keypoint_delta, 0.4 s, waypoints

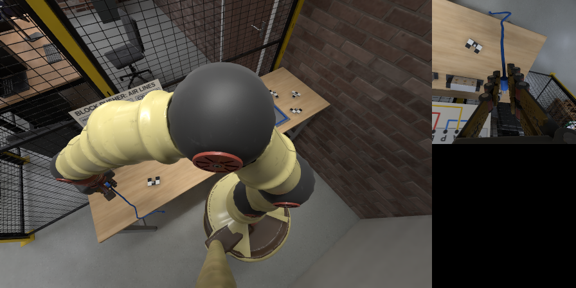R -416 625 143, -27 96 3, -60 -14 -79, 13. Base. Camera 1035, 0 88 47, 100 0 0

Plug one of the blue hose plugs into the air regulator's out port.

R416624517501501495502501513 B500500500
